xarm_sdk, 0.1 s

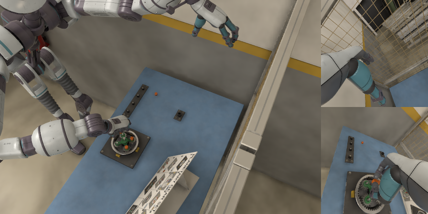R 674 -116 109, 0 1 -100, 38 93 1, 4, tips 24 40 133, 27 72 136, 9 56 79. L 952 189 667, 7 17 -98, -98 -15 -10, 119, tips 21 14 152, 30 -130 154, 6 -130 154. Camera 1253 -597 1458, -31 45 -84, 83 56 -1
right.set_servo_cartesian([674.1, -116.4, 108.7, 179.5, 0.1, 157.8])
right.set_gripper_position(26)
right.move_thumb(23.9, 39.9, 133.0)
right.move_index(27.3, 71.7, 135.7)
right.move_middle(8.8, 56.3, 79.0)
left.set_servo_cartesian([952.3, 189.3, 667.3, -174.4, 9.0, -80.6])
left.set_gripper_position(850)
left.move_thumb(21.4, 13.5, 151.9)
left.move_index(29.9, -129.6, 153.6)
left.move_middle(5.8, -130.1, 154.5)

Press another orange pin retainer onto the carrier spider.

right.set_servo_cartesian([668.3, -104.6, 85.7, 179.5, 0.1, 158.8])
right.set_gripper_position(0)
right.move_thumb(25.1, 49.9, 129.0)
right.move_index(29.1, 62.2, 130.9)
right.move_middle(8.8, 56.4, 79.0)
left.set_servo_cartesian([952.0, 188.8, 667.1, -174.3, 9.0, -80.6])
